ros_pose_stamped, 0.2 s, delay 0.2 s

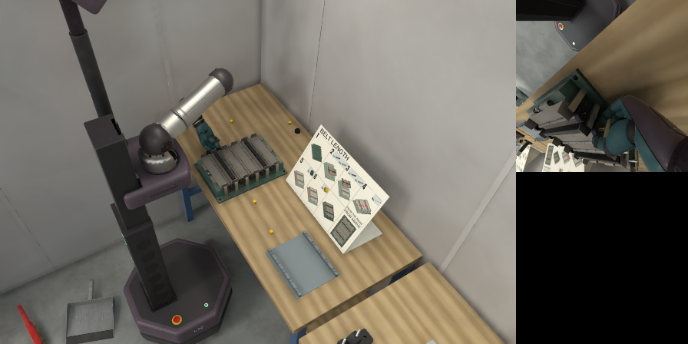R 353 165 57, 30 -95 -3, -1 3 -100, 13, tips 14 28 125, 16 67 126, 6 44 68, -10 42 61, -21 40 55. Base. Camera -173 -1131 1488, 32 57 -75, 87 -49 1
pose: {position: {x: 0.3528, y: 0.1646, z: 0.0570}, orientation: {x: -0.107, y: 0.709, z: -0.689, w: 0.106}}
gripper: {position: 0.0125}
thumb: {thumb_x: 0.0144, thumb_y: 0.0279, thumb_z: 0.1247}
index: {index_x: 0.0156, index_y: 0.0667, index_z: 0.1259}
middle: {middle_x: 0.0060, middle_y: 0.0442, middle_z: 0.0682}
ring: {ring_x: -0.0100, ring_y: 0.0416, ring_z: 0.0606}
little: {little_x: -0.0212, little_y: 0.0402, little_z: 0.0550}
base: {forward: 0.0000, left: 0.0000, turn_left: 0.000}

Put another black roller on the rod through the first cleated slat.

pose: {position: {x: 0.3530, y: 0.1646, z: 0.0564}, orientation: {x: -0.102, y: 0.710, z: -0.690, w: 0.100}}
gripper: {position: 0.0202}
thumb: {thumb_x: 0.0143, thumb_y: 0.0205, thumb_z: 0.1247}
index: {index_x: 0.0155, index_y: 0.0738, index_z: 0.1259}
middle: {middle_x: 0.0059, middle_y: 0.0443, middle_z: 0.0684}
ring: {ring_x: -0.0101, ring_y: 0.0416, ring_z: 0.0606}
little: {little_x: -0.0209, little_y: 0.0402, little_z: 0.0549}
